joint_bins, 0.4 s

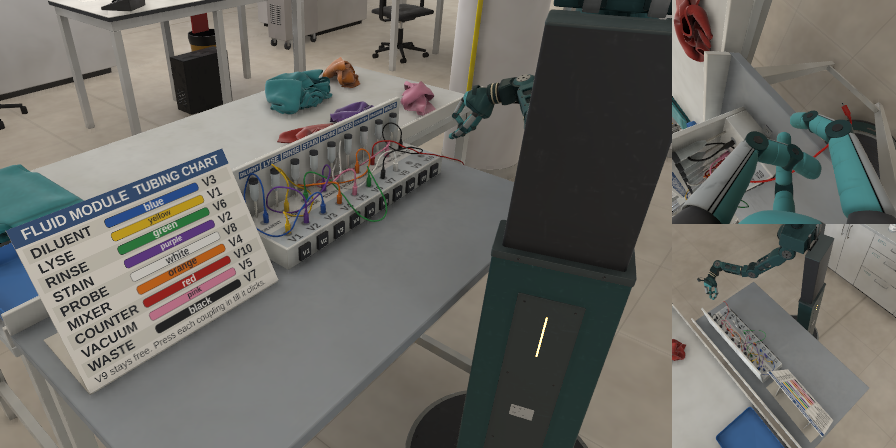R joints -17 41 55 69 -71 119, 559 336 951, -13 55 -82, -28 -82 -50, 27, tips 0 30 107, 15 9 152, -15 9 153. Torso joints 716. Base. Camera -1025 65 1625, 78 32 -54, 38 -92 0

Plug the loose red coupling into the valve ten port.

141 133 131 98 120 189 45 128 128 128 128 128 128 128 128 128 128 128 128 128
